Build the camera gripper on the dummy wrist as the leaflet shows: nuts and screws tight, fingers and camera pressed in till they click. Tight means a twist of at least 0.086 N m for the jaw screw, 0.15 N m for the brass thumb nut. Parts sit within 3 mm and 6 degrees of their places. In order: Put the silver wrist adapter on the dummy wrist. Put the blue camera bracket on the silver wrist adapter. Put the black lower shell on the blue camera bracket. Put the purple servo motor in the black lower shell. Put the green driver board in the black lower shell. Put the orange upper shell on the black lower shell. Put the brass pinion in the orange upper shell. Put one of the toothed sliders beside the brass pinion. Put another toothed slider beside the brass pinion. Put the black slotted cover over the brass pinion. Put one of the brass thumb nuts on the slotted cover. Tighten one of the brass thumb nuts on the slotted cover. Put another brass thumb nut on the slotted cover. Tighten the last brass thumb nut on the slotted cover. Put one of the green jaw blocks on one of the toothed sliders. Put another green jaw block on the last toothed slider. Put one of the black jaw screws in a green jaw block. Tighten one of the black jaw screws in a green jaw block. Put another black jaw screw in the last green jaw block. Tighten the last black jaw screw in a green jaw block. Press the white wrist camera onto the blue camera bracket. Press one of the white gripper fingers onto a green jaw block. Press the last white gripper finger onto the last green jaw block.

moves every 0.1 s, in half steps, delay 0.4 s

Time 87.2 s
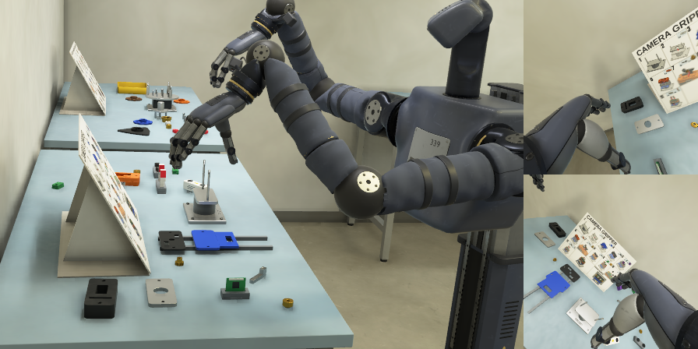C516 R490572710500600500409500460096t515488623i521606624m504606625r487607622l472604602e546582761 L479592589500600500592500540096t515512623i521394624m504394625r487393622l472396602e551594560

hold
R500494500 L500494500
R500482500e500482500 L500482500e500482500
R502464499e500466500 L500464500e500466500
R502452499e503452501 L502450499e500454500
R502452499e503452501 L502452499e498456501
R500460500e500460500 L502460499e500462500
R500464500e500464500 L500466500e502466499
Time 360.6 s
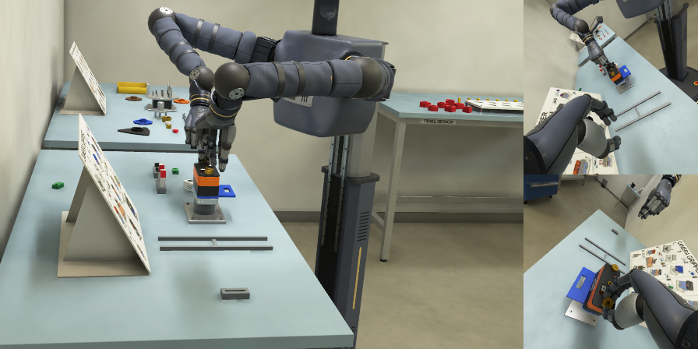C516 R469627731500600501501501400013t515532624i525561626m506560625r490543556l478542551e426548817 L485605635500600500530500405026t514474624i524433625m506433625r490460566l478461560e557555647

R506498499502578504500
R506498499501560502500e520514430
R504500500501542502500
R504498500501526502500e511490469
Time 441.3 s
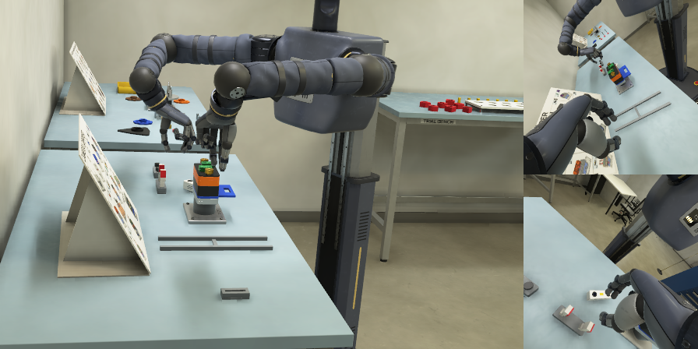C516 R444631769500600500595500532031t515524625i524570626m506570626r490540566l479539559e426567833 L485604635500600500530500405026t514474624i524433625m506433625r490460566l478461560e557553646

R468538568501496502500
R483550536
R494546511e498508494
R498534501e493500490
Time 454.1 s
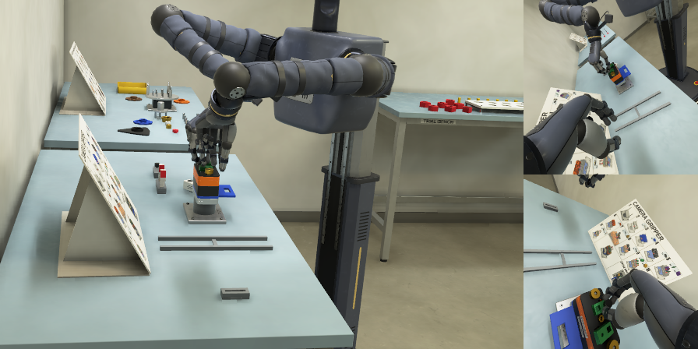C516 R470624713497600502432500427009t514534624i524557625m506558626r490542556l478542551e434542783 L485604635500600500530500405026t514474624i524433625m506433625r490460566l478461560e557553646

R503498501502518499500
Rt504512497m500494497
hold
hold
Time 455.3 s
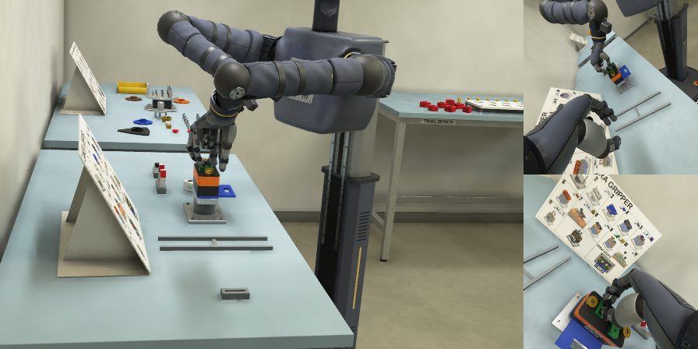C516 R471624712498600504406500467012t515532625i524558626m507559626r490542556l478542551e440545770 L485605635500600500530500405026t514474624i524433625m506433625r490460566l478461560e557553646

R499490503500422500500m499501500r500498507l500499503e470478572
R499492503500404500500e465484591
R499496503500394500500r500500504l501498503e467492597
R499498503499394498500r500500502l501498503e481486582
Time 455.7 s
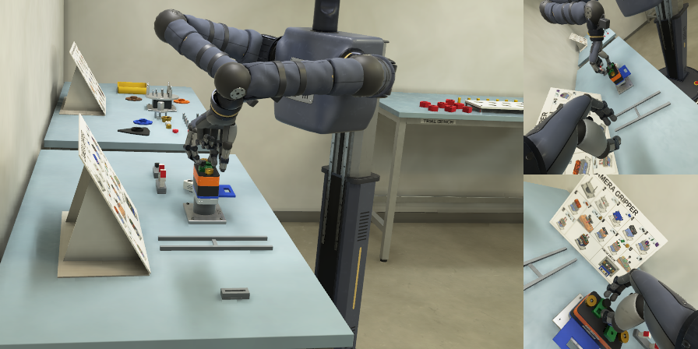C516 R470623713501600500412500452022t515528624i524564625m507565625r490542558l478541552e437545775 L485605635500600500530500405026t514474624i524433625m506433625r490460566l478461560e557553646

R498500501499400498500r500500502
R500500500499412498500l500500502e506458530
R499498498497430499500
R498496496497446499500e507480501
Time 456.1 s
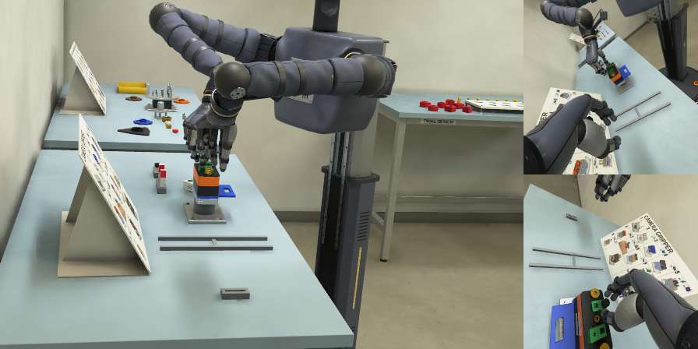C516 R470622713500600501465501406021t515529624i523565625m506565625r490541564l479539557e431542791 L485605635500600500530500405026t514474624i524433625m506433625r490460566l478461560e557553646

R497498499500452500500e488528512
R497500499500452500500
R498502501500444500500
R498502501500432500500
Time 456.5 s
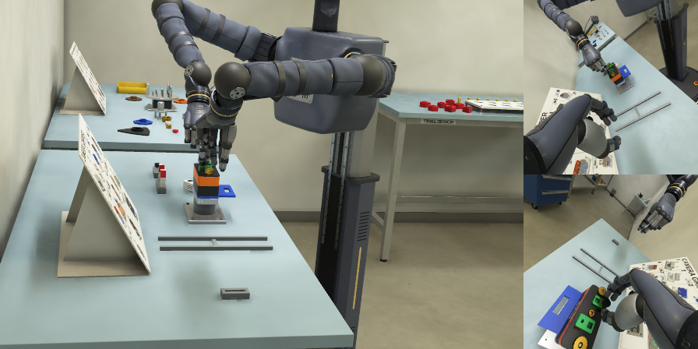C516 R470621713500600500524500403021t515529624i523565625m506565625r490540566l479538559e431534799 L485605635500600500530500405026t514474624i524433625m506433625r490460566l478461560e557553646

R500500500499418498500e485600491
R500500500499406498500
R502500499500396500500
R501500497500392500500e522534414
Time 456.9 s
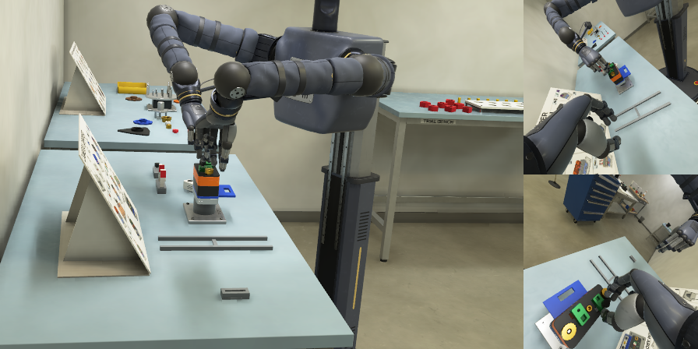C516 R469621713500600500558501419021t515529624i523565625m506565625r490540566l479538559e428544801 L485604635500600500530500405026t514474624i524433625m506433625r490460566l478461560e557553646

R501500497500390500500
R501500497499390503500e539504403
R502502499499396503500
R500502500501404502500e542484421
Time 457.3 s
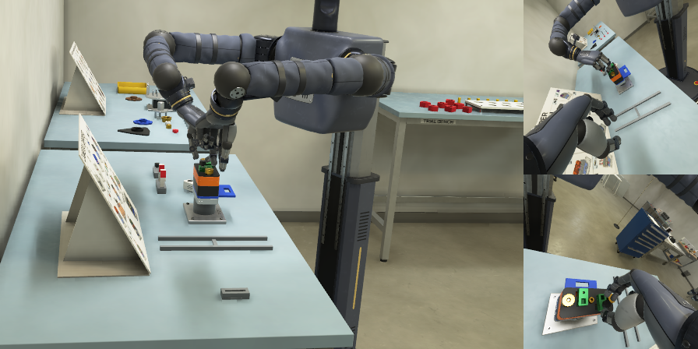C516 R469621713501600500597499476021t515529624i523565625m506565625r490540566l479538559e427561794 L485605635500600500530500405026t514474624i524433625m506433625r490460566l478461560e558553646

R500506500502420504500
R499510498500438504500
R500512500499456503500
R500508500501472502500e513496479
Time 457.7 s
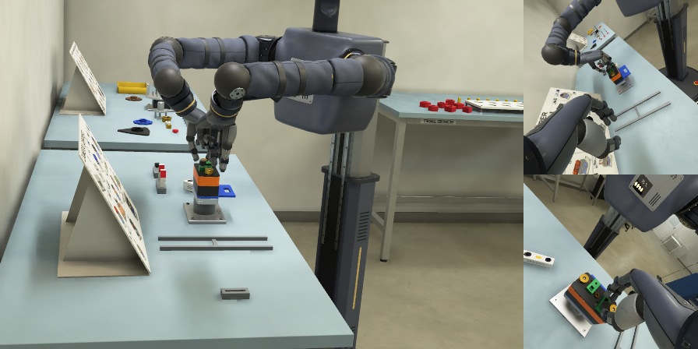C516 R470621713502600499586499551021t515529624i523565625m506565625r490540566l479538559e435564775 L485605635500600500530500405026t514474624i524433625m506433625r490460566l478461560e557553646

R498506501501486502500e509494490
R500502500
hold
hold
